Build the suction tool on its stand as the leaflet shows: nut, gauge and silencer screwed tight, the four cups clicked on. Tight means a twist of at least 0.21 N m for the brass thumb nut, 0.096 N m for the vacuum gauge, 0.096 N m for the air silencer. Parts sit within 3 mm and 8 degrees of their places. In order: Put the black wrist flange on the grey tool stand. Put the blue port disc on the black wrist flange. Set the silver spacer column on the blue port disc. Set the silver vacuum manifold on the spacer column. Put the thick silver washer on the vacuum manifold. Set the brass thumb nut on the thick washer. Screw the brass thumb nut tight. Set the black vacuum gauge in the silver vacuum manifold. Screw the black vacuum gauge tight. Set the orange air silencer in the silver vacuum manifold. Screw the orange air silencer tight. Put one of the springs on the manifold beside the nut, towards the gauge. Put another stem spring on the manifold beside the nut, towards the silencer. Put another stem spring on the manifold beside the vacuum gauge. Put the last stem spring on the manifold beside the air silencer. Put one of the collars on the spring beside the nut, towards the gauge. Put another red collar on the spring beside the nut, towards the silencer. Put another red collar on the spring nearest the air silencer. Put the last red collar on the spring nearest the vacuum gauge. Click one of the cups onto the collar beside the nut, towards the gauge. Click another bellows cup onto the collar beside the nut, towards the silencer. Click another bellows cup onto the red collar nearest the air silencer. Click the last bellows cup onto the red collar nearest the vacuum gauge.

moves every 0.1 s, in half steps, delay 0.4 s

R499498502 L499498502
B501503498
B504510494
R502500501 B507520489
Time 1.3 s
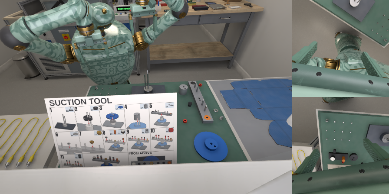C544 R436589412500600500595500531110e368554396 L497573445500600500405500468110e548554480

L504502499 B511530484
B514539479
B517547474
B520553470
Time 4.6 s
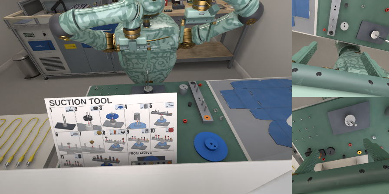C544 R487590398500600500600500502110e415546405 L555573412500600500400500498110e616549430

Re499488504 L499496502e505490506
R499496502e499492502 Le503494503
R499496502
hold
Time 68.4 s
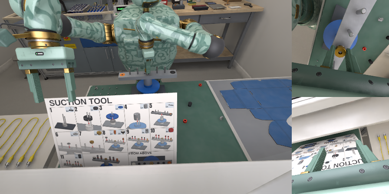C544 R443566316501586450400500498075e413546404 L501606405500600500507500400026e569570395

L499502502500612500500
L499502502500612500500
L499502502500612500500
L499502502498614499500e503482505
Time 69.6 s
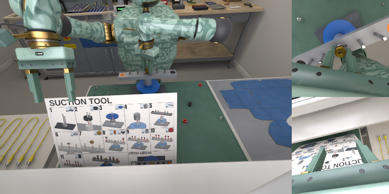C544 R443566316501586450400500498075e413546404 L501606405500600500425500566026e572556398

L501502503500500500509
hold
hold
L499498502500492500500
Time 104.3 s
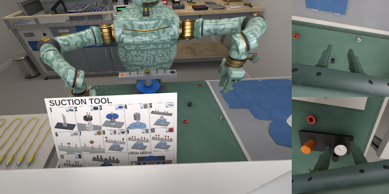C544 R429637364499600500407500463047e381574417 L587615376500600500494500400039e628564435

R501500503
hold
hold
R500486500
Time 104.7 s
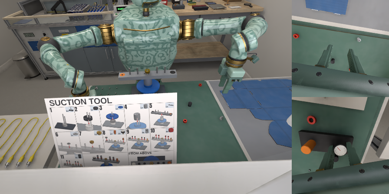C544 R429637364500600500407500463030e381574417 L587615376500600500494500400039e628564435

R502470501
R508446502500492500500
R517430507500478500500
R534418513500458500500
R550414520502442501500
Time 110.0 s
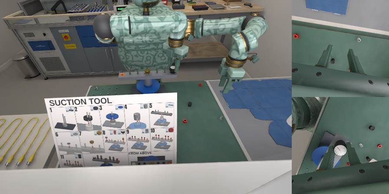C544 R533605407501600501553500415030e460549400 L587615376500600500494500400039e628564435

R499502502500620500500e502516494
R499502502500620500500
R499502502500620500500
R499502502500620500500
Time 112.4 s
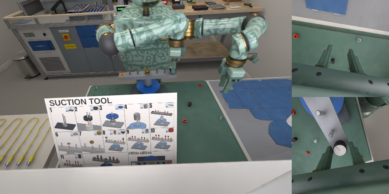C544 R533605407500600500514500599040e462564396 L587615377500600500495500400039e628564435

R498498499500382500500
R499498502500384500500
R499498502500384500500e495488503
R500498500500382500500
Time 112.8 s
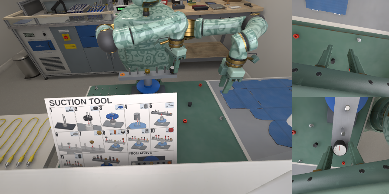C544 R533605407501600500442500581039e461560397 L587615376500600500495500400039e628564435

R500500500500384500500
R499498502500384500500
R499498502500384500500
R500498500500384500500
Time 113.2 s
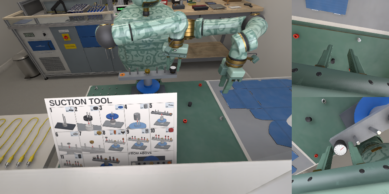C544 R533605407500600501400500507039e461556398 L587615376500600500495500400039e628564435

R500498500501382498500
R499500502501382498500e497494501
R497498501500384500500
R500498500500384500500
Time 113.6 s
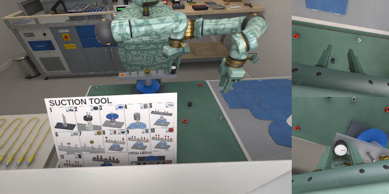C544 R533605407500600500430500428039e461552399 L587615376500600500494500400039e628564435

R500498500500382500500
R499500502500384500500
R499498502500384500500
R499498502500384500500e498500499
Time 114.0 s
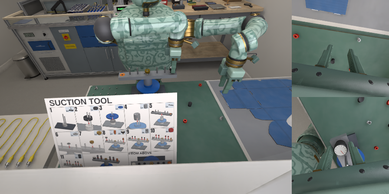C544 R533605407501600501510500401039e460550400 L587615376500600500494500400039e628564435

R500498500500382500500
R499500502500382500500
R499500502500384500500
R500498500500392500461
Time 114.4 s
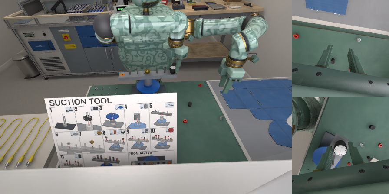C544 R533605407501600500583500444039e460548401 L587615376500600500494500400039e628564435

R500498500500432500500
hold
R499498502500496500500
R499498502500508500500
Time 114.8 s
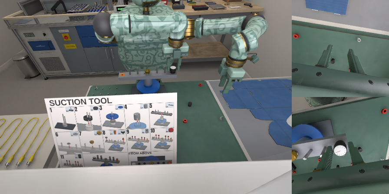C544 R533605407501600501597499526031e460547402 L587615376500600500495500400039e628564435

R499498502500550500500
R499498502500592500500
R499498502500612500500
R499498502500616500500
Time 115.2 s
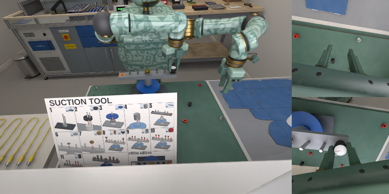C544 R533605407501600501594499534030e460547402 L587615376500600500494500400039e628564435

R499500502500618500500e500514494
R499500502500618500500
R499500502500616500500
R499500502500616500500
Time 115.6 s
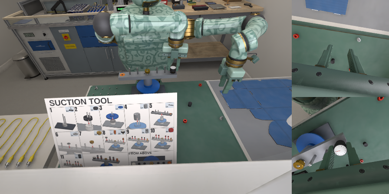C544 R533605407501600500592500460030e460547401 L587615376500600500494500400039e628564435

R499500502500616500500
R499500502500616500500
R499500502500618500500
R499500502500618500500
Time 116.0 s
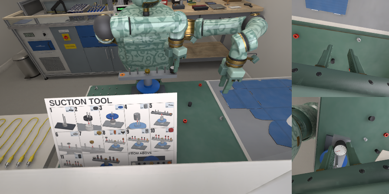C544 R533605407501600500528500404030e460550400 L587615376500600500494500400039e628564435

R499500502500616500500
R499500502500616500500e502522492
R499500502500618500500
R499500502500618500500
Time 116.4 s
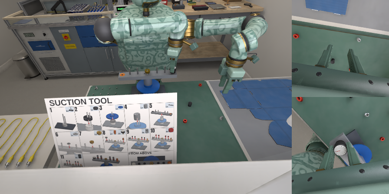C544 R533605407501600500444501417030e460552400 L587615376500600500495500400039e628564435

R501500503500616500500
R501500503500616500500
R501500503500618500500
R501500503500616500500
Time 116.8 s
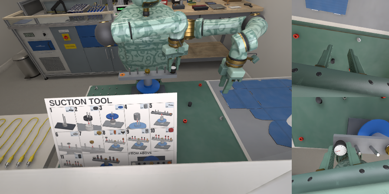C544 R533605407501600500400501490030e461555398 L587615376500600500495500400039e628564435

R501500503500616500500
R501500503500616500500
R501500503500618500500
R501500503500610500500
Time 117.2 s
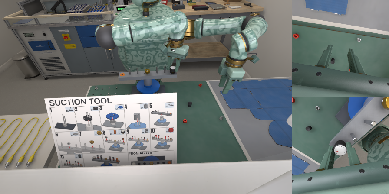C544 R533605407500600500429500570030e461559397 L587615376500600500494500400039e628564435

R501500503500568500500
R501500503500524500500
hold
hold
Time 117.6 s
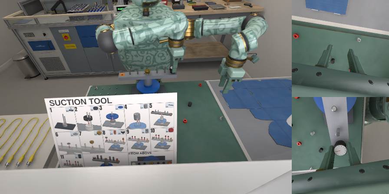C544 R533605407500600501506499600030e462563397 L587615376500600500494500400039e628564435

R501500503500498500510
R501500503500498500509
hold
hold
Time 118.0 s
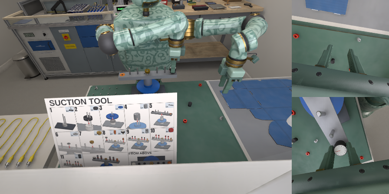C544 R533605407500600501517499599030e462563396 L587615376500600500494500400039e628564435

R499498502500492500500e503508499
R499498502500452500500e500500500
R500500500500408500500
R498498499498386499500
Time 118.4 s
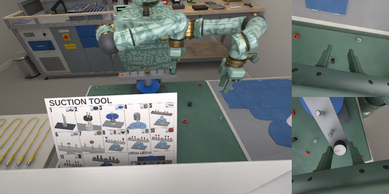C544 R533605407500600501516499599039e462563396 L587615377500600500495500400039e628564435

R497498501500384500500
R500498500500384500500
R500500500500384500500
R499498502501384498500
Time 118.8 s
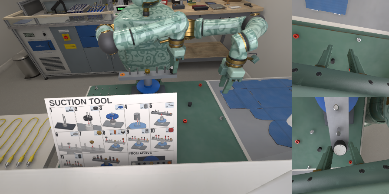C544 R533605407500600500461500592039e462561397 L587615377500600500495500400039e628564435

R499498502500384500500
R499498502500382500500
R500498500500382500500e497490503
R498500499500384500500
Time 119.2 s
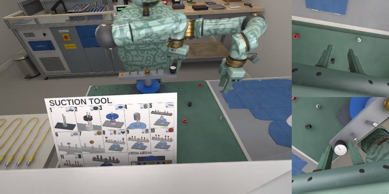C544 R533605407501600501404500529039e461556398 L587615376500600500495500400039e628564435

R499500502500384500500
R499498502500384500500
R500498500501384498500
R500498500501382498500
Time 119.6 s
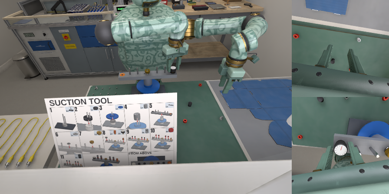C544 R533605407500600501416501445039e460553399 L587615376500600500494500400039e628564435

R499498502500382500500e497496501
R499500502500384500500
R499500502500384500500
R500498500500384500500
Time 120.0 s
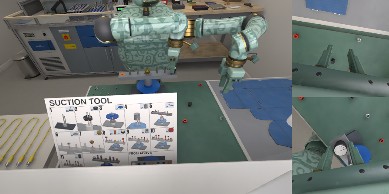C544 R533605407501600501489501401039e460550400 L587615376500600500494500400039e628564435

R499498502500384500500
R499498502500382500500
R500500500500382500500
R500500500500384500500
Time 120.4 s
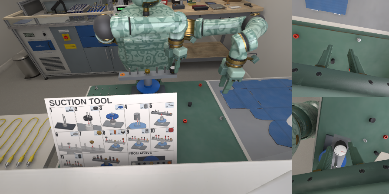C544 R533605407501600501569500427039e460549401 L587615376500600500494500400039e628564435

R499498502500392500461
R499498502500432500500
R499498502500476500500
R500498500500496500500
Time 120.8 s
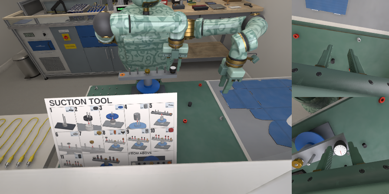C544 R533605407501600501600499507039e460547402 L587615376500600500494500400039e628564435

R500498500500508500500
R500500500500550500500e501508496
R500500500500592500500
R500500500500612500500
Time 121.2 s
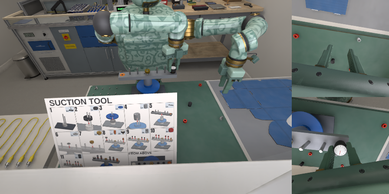C544 R533605407501600501593499537030e460546402 L587615376500600500494500400039e628564435

R499500502500616500500
R499500502500618500500
R499500502500618500500
R499500502500616500500
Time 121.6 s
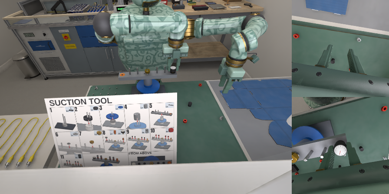C544 R533605407501600501598500481030e460548401 L587615377500600500495500400039e628564435

R499500502500616500500e500514494
R499500502500618500500
R499500502500616500500
R499500502500616500500
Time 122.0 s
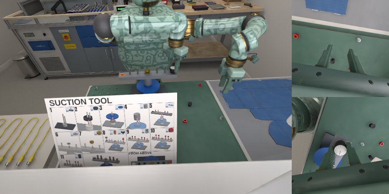C544 R533605407501600501548500412030e460549401 L587615376500600500494500400039e628564435

R499500502500618500500
R499500502500618500500
R499500502500616500500
R499500502500616500500e504522493
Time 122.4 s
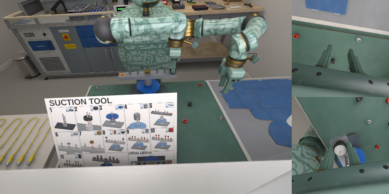C544 R533605407501600500463501407030e460551400 L587615376500600500494500400039e628564435

R499500502500618500500
R499500502500618500500
R501500503500616500500
R501500503500616500500
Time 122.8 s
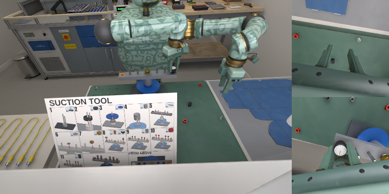C544 R533605407501600500405501468030e460554399 L587615376500600500494500400039e628564435

R501500503500616500500
R501500503500618500500
R501500503500618500500
R501500503500616500500
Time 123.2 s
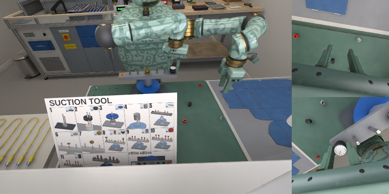C544 R533605407500600500415500553030e461558398 L587615376500600500494500400039e628564435

R501500503500608500500
R501500503501568498500
R501500503500524500500
R501500503500504500500
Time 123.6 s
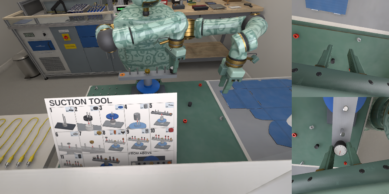C544 R533605407500600500486500599030e462561397 L587615376500600500494500400039e628564435

hold
hold
R501500503500498500510
R501500503501498498509
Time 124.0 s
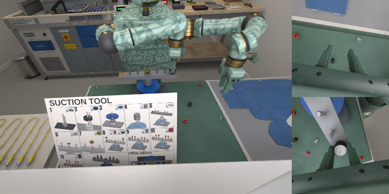C544 R533605407500600500517500599030e462563396 L587615376500600500494500400039e628564435

hold
R499500502500500500500
R499498502500492500500
R500498500500452500500
R498498499500408500500
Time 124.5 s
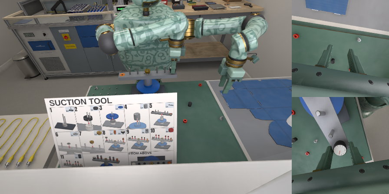C544 R533606407501600501516499599039e462563396 L587615377500600500495500400039e628564435

R498500499500388500500e497482503
R499498502498384499500
R500498500498382499500
R500498500500382500500
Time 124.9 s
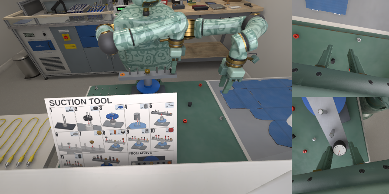C544 R533606407501600501492499600039e461561397 L587615377500600500495500400039e628564435

R499500502500384500500
R499498502500384500500e499488504
R500498500500382500500
R500498500500382500500
